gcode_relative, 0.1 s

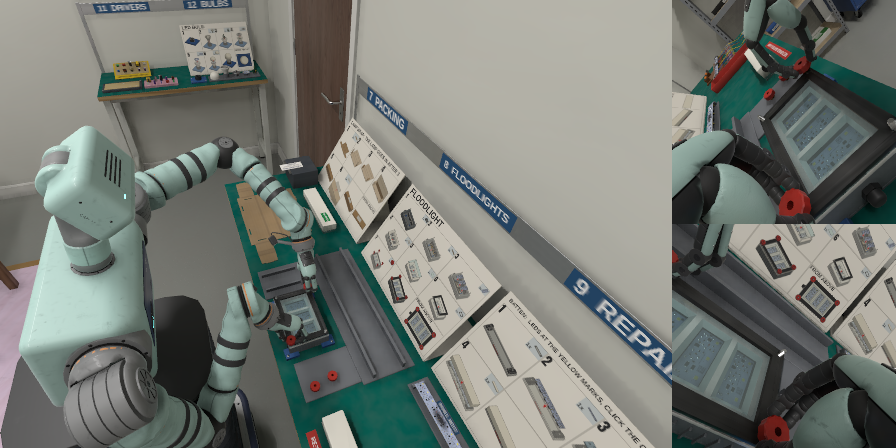R 381 -70 62, -1 0 -100, 95 -32 -1, 19, tips 12 24 104, 18 54 105, 3 56 105. L 476 79 60, 1 1 -100, -5 100 1, 18, tips 14 -24 104, 18 -55 105, 3 -55 106. Base. Camera 268 -572 920, 30 68 -67, 93 -38 4

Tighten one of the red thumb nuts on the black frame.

T1 G91 G1 X0.2 Y0.1 Z-0.5 A0.0 B-0.1 C7.2 S19.8
T1 M100 (thumb) -0.3 -1.9 -0.1
T1 M100 (index) 0.1 1.3 0.1
T1 M100 (middle) -0.1 1.4 0.1
T2 G91 G1 X0.0 Y0.0 Z0.0 A0.0 B0.1 C-11.3 S3.2
